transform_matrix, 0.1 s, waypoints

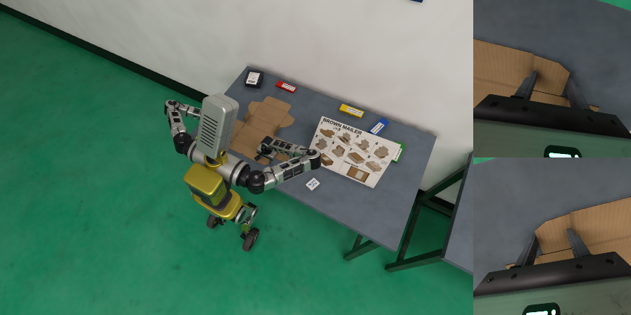R 334 -113 14, 0 5 -100, 0 100 5, 57. L 333 196 14, 0 -6 -100, -1 100 -6, 57. Base. Camera -351 -491 1459, 37 33 -87, 54 -84 -9
right matrix: -1.000 0.000 -0.003 0.334 -0.001 0.999 0.050 -0.113 0.003 0.050 -0.999 0.014; gripper: 0.057
left matrix: -1.000 -0.010 -0.001 0.333 -0.010 0.998 -0.057 0.196 0.001 -0.057 -0.998 0.014; gripper: 0.057
base: 0.000 0.000 0.000

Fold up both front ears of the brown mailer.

right matrix: -1.000 -0.013 0.000 0.334 -0.013 0.997 0.079 -0.109 -0.001 0.079 -0.997 0.013; gripper: 0.056
left matrix: -1.000 -0.015 0.000 0.334 -0.015 0.997 -0.076 0.192 0.002 -0.076 -0.997 0.014; gripper: 0.056
base: 0.000 0.000 0.001
